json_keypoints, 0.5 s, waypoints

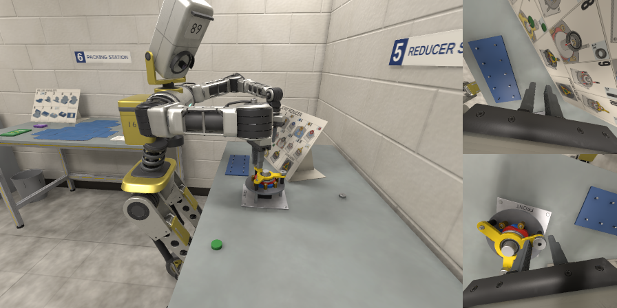R 376 -48 117, 0 0 -100, -38 93 0, 34. L 460 161 148, 0 0 -100, 88 -48 0, 18. Base. Camera 275 -854 485, 0 93 -38, 100 0 1
{"right": {"points": [376.7, -47.8, 236.6, 386.5, -72.9, 116.6, 366.2, -23.0, 116.7]}, "left": {"points": [460.5, 160.4, 267.9, 477.4, 151.6, 147.8, 443.6, 170.0, 147.9]}, "base": [0.0, 0.0, 0.000]}

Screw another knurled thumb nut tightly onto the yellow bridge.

{"right": {"points": [377.1, -48.3, 236.7, 387.6, -58.7, 116.7, 366.0, -38.1, 116.7]}, "left": {"points": [460.5, 160.3, 267.8, 477.4, 151.5, 147.8, 443.6, 169.9, 147.9]}, "base": [0.1, -0.1, 0.000]}
